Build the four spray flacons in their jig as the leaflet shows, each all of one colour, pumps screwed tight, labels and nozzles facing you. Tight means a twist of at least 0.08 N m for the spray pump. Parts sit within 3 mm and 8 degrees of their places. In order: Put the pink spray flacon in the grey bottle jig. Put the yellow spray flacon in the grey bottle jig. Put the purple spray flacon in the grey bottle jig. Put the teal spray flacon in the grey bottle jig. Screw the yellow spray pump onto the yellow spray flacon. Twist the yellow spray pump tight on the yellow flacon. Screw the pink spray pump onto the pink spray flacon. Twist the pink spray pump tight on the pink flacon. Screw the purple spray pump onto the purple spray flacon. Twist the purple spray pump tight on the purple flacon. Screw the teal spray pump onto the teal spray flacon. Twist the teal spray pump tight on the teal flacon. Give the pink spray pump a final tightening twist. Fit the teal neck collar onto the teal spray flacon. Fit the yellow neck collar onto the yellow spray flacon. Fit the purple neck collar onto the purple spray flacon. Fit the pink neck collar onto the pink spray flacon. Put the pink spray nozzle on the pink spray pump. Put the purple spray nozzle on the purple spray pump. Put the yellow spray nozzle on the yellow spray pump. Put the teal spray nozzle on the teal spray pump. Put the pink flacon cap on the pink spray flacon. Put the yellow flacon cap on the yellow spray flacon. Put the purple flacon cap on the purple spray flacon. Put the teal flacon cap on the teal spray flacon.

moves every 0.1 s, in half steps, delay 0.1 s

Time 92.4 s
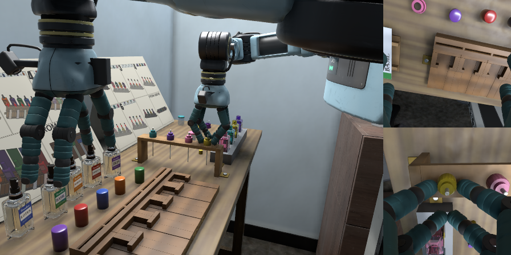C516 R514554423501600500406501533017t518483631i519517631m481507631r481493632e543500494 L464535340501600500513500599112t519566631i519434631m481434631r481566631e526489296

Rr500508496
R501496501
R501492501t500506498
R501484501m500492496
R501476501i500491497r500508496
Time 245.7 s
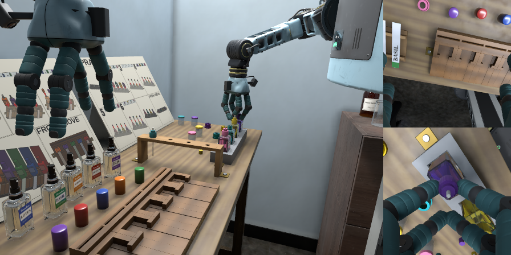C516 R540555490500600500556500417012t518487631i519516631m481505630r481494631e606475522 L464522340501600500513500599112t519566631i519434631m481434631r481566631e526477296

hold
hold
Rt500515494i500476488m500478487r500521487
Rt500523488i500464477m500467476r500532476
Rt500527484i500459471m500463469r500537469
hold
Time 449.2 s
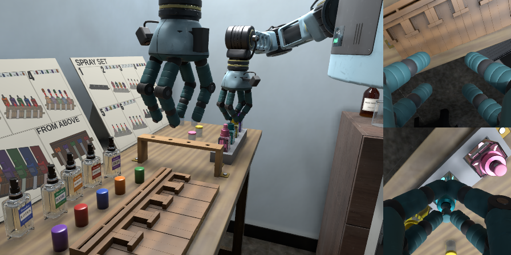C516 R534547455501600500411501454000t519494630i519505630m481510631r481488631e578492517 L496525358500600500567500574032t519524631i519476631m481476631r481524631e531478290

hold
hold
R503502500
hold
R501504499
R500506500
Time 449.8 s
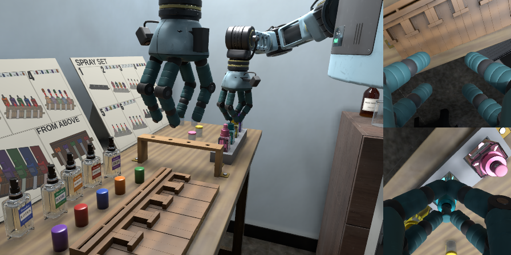C516 R534547455501600500411501454000t519494630i519505630m481510631r481488631e578492517 L496525358500600500567500574032t519524631i519476631m481476631r481524631e531478290

R500506500
R501506501
hold
hold
hold
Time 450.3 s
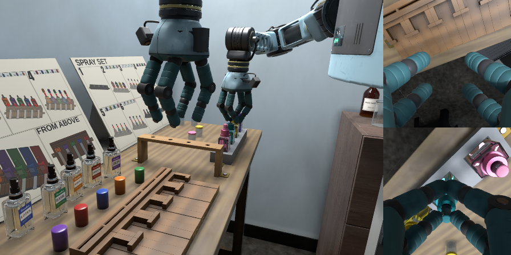C516 R534548455501600500411501454000t519494630i519505630m481510631r481488631e578492517 L496525358500600500567500574032t519524631i519476631m481476631r481524631e531478290

hold
R501504499
hold
R501506499
Rm500484493
hold
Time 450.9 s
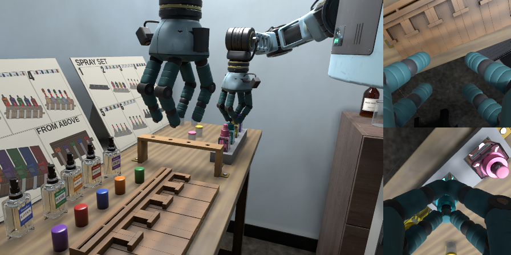C516 R534548455501600500411501454000t519494630i519505630m481510631r481488631e578492517 L496525358500600500568500574032t519524631i519476631m481476631r481524631e531478290

hold
R500506500t500509496i500486492m500482491r500519491
R500508500i500485492m500481491
R501510499
hold
hold
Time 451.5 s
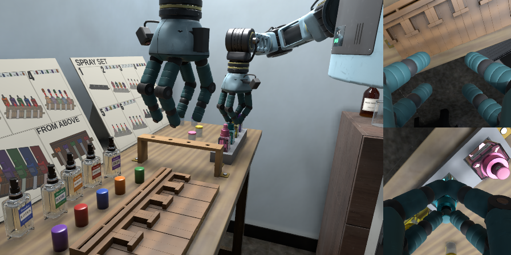C516 R534549455500600500411501454000t519494630i519505630m481510631r481488631e578492517 L496525358500600500567500574032t519524631i519476631m481476631r481524631e531478290

R501506501
hold
hold
hold
R500506500
Rt500511495i500483490m500479489r500521490
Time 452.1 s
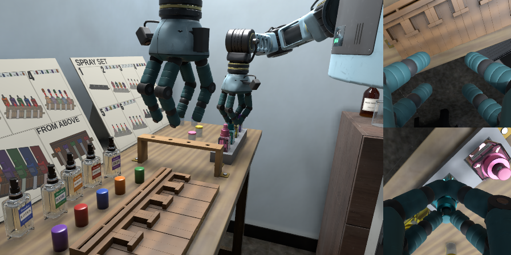C516 R534549455500600500411501454000t519494630i519505630m481510631r481488631e578493517 L496525358500600500567500574032t519524631i519476631m481476631r481524631e531478290

R501508499i500482490m500478489r500522490
R501510499t500511494r500522489
R503512500
hold
R500512500t500511495
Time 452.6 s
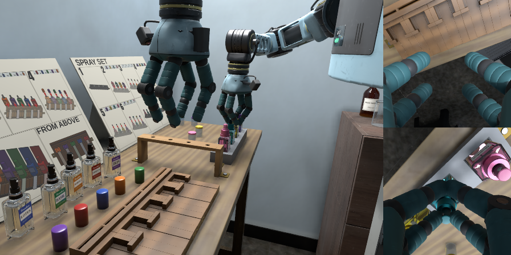C516 R534550455500600501411500454000t519494630i519504630m481509631r481488631e578493517 L496525358500600500567500574032t519524631i519476631m481476631r481524631e531478290

hold
hold
hold
R501512501t500513494i500480488m500476487r500524488
R501514501r500525488
Rt500513493r500525487
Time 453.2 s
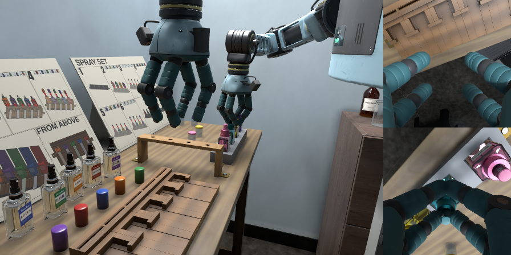C516 R534550455500600501411501454000t519494630i519504630m481509631r481488631e578493517 L496525358500600500568500574032t519524631i519476631m481476631r481524631e531478290

hold
hold
hold
R500508503t500512494i500481488m500477488r500524488
R500504503t500510495i500483490m500479490r500522490
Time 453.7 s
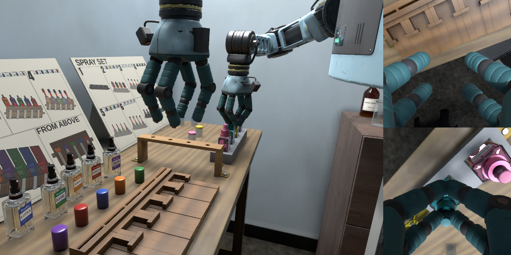C516 R534550454500600501411500454000t519494630i519505630m481509631r481488631e578493517 L496525358500600500567500574032t519524631i519476631m481476631r481524631e531478290

R500502503t500509496i500484491m500481491r500520491
R500498503i500485492m500482492r500519492
R501496501t500508496i500486492m500483492r500518492
R501494501t500508496i500487493
R501494499
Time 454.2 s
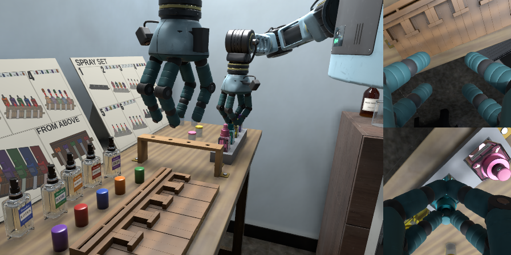C516 R534549455500600500411501454000t519494630i519505630m481509631r481488631e578493517 L496525358500600500567500574032t519524631i519476631m481476631r481524631e531478290

R501492499m500484493r500517493
Rt500507497
Ri500488494
Rr500516493
hold
hold
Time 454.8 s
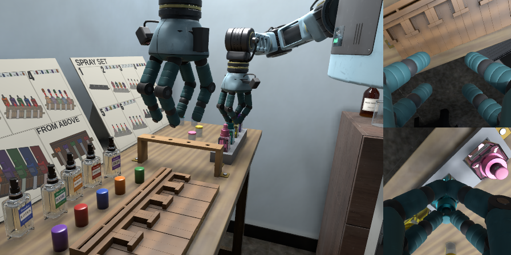C516 R534549455501600500411501454000t519494630i519505630m481510631r481488631e578492517 L496525358500600500567500574032t519524631i519476631m481476631r481524631e531478290

R503502500
R503504500
R503504500
hold
hold
hold
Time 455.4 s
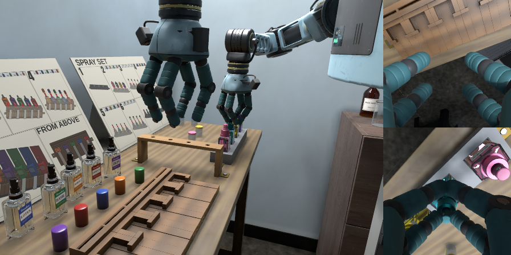C516 R534549455501600500411501454000t519493630i519505630m481510631r481488631e578493517 L496525358500600500567500574032t519524631i519476631m481476631r481524631e531478290

Rt500506498i500490495m500486494r500514494
Rt500498499i500500498m500495497r500506497
Rt500490500i500510500m500505499r500496499
Rt500488501i500514501m500509500r500493500
Rm500509500r500493500
hold
Rm500502500r500498500
hold
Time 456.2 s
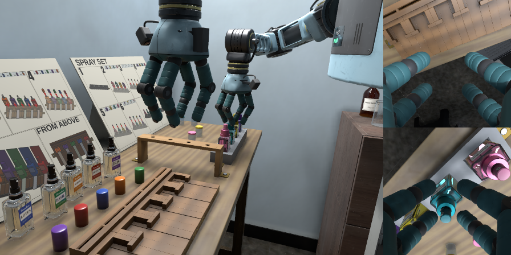C516 R534549455501600500411501454020t519482631i519518631m481519631r481481631e578493517 L496525358500600500568500574032t519524631i519476631m481476631r481524631e531478290

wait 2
R503488500t500492500i500508500m500508500r500492500
R499476504500502500500
R478468521500508500500
R452468540500516500500
R426478562500524500500
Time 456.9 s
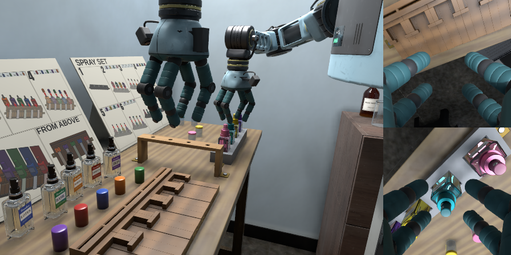C516 R533546456501600500411501455035t519474631i519526631m481526631r481474631e578491517 L496525358500600500567500574032t519524631i519476631m481476631r481524631e531478290

R411490579500530500500
R404498589501532501500
R403504593501534501500
R404514589501532501500
R411526579501530501500
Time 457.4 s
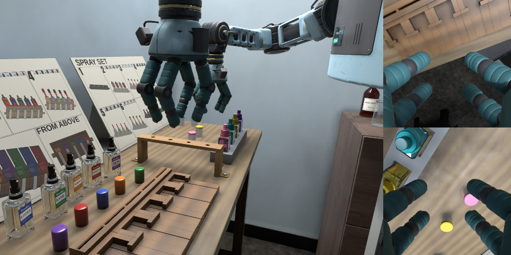C516 R516544471501600499404501474037t519473631i519527631m481527631r481473631e577490517 L496525358500600500568500574032t519524631i519476631m481476631r481524631e531478290

R437550553
R466568528503512503500
R489570509
R499558501
R503538500
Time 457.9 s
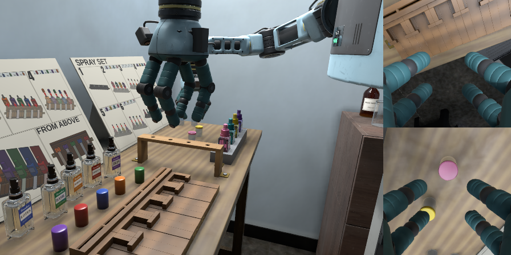C516 R503554482502600500401502487037t519473631i519527631m481527631r481473631e572494515 L496525358500600500567500574032t519524631i519476631m481476631r481524631e531478290

R503518500
hold
hold
hold
R503504497
R503512497
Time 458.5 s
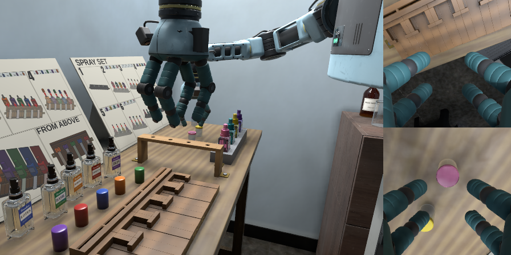C516 R503559482501600500401501487037t519473631i519527631m481527631r481473631e572495514 L496525358500600500567500574032t519524631i519476631m481476631r481524631e531478290

R503520497
R503526497
R501530499
R501530499
R501526499
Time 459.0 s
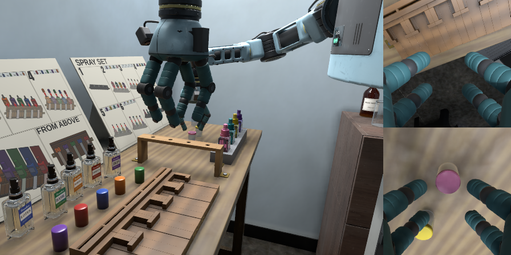C516 R503563482501600500401501487037t519473631i519527631m481527631r481473631e572497514 L496525358500600500567500574032t519524631i519476631m481476631r481524631e531478290

R503520500
R503512500
hold
hold
hold
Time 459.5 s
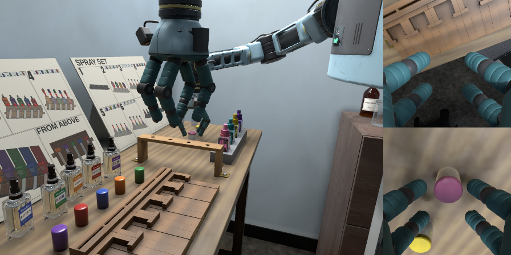C516 R504567482501600500401501487037t519473631i519527631m481527631r481473631e572498513 L496525358500600500567500574032t519524631i519476631m481476631r481524631e531478290

hold
R501500501
hold
hold
R500498500
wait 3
Rt500505500i500495500m500495500r500505500
hold
Rt500505500i500495500m500495500r500505500
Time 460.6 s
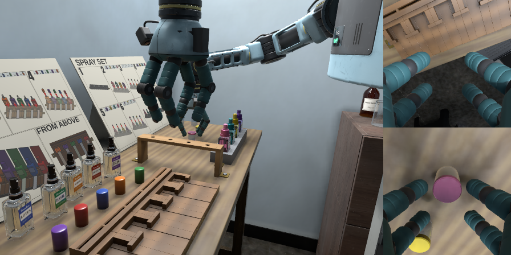C516 R503567482501600500401501487033t519476631i519525631m481525631r481475631e572498513 L496525358500600500567500574032t519524631i519476631m481476631r481524631e531478290

Rt500505500i500495500m500495500r500505500
Rt500505500i500495500m500495500r500505500
Rt500505500i500495500m500495500r500505500
Rt500500499i500500499m500495500r500505500
Rt500499500m500495500r500505500
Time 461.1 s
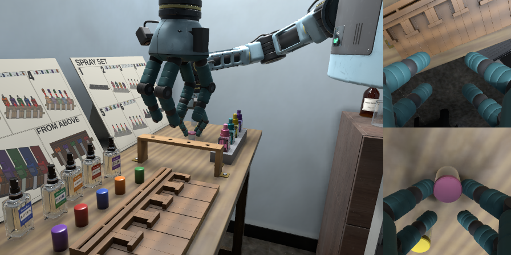C516 R503567482501600500401501487023t519481632i519520632m481518631r481482631e572498513 L496525358500600500567500574032t519524631i519476631m481476631r481524631e531478290

Rm500495500r500505500
Rm500495500r500505500
Ri500501501m500495500r500505500
Rm500495500r500505500
Rm500495500r500505500
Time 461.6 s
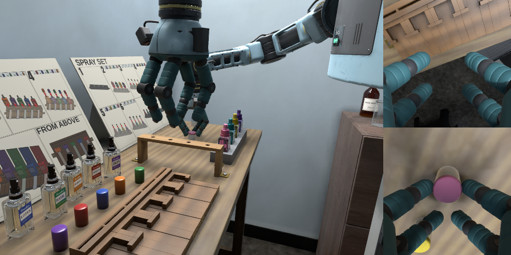C516 R503567482501600500401501487025t519480631i519522631m481511631r481489631e572498513 L496525358500600500567500574032t519524631i519476631m481476631r481524631e531478290

Rm500495500r500505500
Rm500495500r500505500
Rt500506498i500491497m500494497r500506497
Rt500506500i500494500m500497500r500503500
Rt500501500i500498500m500497499r500502499
Rt500505498i500492497m500491496r500509496
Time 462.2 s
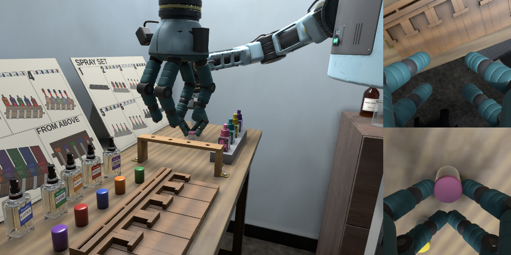C516 R503567482501600500401501487022t519482631i519520631m481506631r481494631e572498513 L496525358500600500567500574032t519524631i519476631m481476631r481524631e531478290

Rt500509496i500484494m500484492r500516492
Rt500512495i500481492m500481490r500519490
Ri500482493
hold
Ri500482493
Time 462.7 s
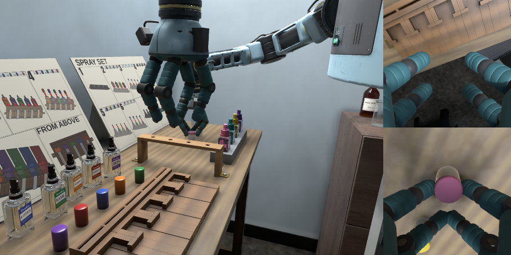C516 R503567482501600500401501487020t519483630i519520631m481505631r481495631e572498513 L496525358500600500567500574032t519524631i519476631m481476631r481524631e531478290

R503494500
R503488500
R506468497
R505446494
R513428480
R521420462
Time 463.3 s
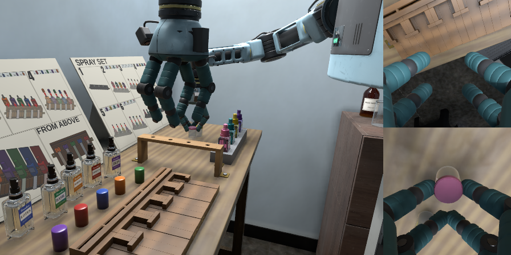C516 R504561481500600500401500488020t519483630i519520631m481505631r481495631e572496514 L496525358500600500567500574032t519524631i519476631m481476631r481524631e531478290

R533420443
R544424429
R551428422
R555430417
R556442416
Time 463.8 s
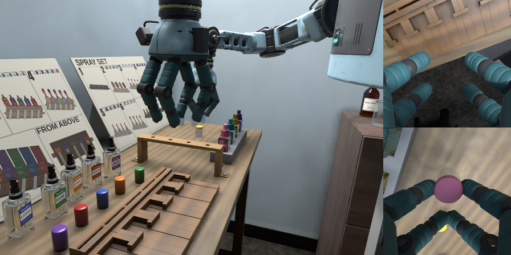C516 R511546469500600501401500487020t519483630i519520631m481505631r481495631e572493515 L496525358500600500567500574032t519524631i519476631m481476631r481524631e531478290

R556460416
R558480417
R559492418
R554498430
R544500443
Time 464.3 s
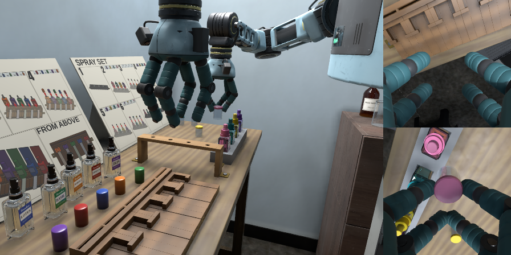C516 R522539452500600501401500487020t519483630i519520631m481505631r481495631e568494513 L496525358500600500567500574032t519524631i519476631m481476631r481524631e531478290

R528500464
R515500481
R507500493
hold
hold
R501504501
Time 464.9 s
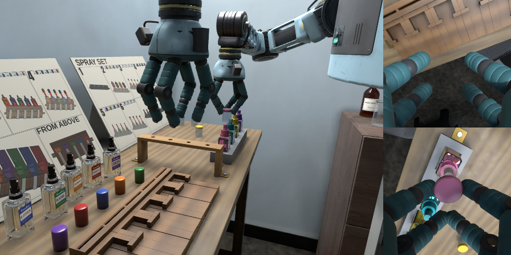C516 R526540446501600500401501487020t519483630i519520631m481505631r481495631e565496511 L496525358500600500567500574032t519524631i519476631m481476631r481524631e531478290

R499508504
R499514504
R500516503
R500518500
R501518499
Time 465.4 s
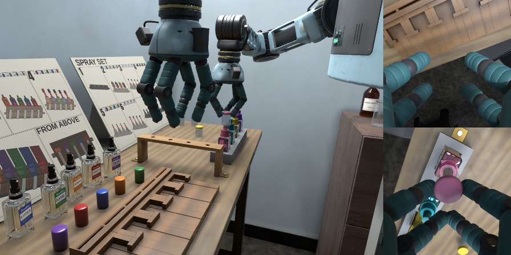C516 R526542446501600500401501487020t519483630i519520631m481505631r481495631e566497511 L496525358500600500567500574032t519524631i519476631m481476631r481524631e531478290

R501516499
R501512501
hold
hold
hold
